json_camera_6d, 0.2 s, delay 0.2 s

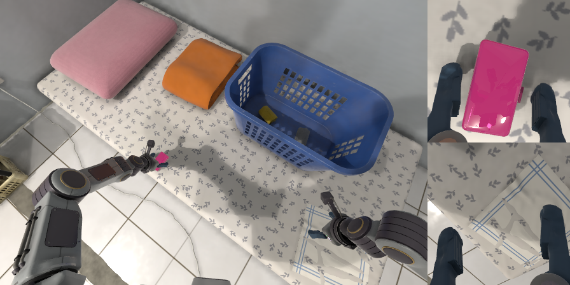R 328 247 570, 1 29 96, 81 -57 16, 72. L -253 81 878, 27 -3 96, 82 54 -21, 64. Base. Head 4 69. Camera 1047, 0 -36 -93
{"right": {"position": [0.328, 0.247, 0.570], "rotation": [-0.588, -0.773, 0.237, 0.809, -0.566, 0.158], "gripper": 0.072}, "left": {"position": [-0.253, 0.081, 0.878], "rotation": [0.510, -0.844, -0.167, 0.817, 0.536, -0.212], "gripper": 0.064}, "base": [0.000, 0.000, 0.000], "head": [0.078, 1.198]}

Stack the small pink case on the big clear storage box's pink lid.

{"right": {"position": [0.329, 0.247, 0.570], "rotation": [-0.588, -0.773, 0.237, 0.809, -0.566, 0.158], "gripper": 0.072}, "left": {"position": [-0.253, 0.086, 0.889], "rotation": [0.509, -0.844, -0.169, 0.818, 0.536, -0.209], "gripper": 0.064}, "base": [0.000, 0.000, 0.000], "head": [0.078, 1.198]}
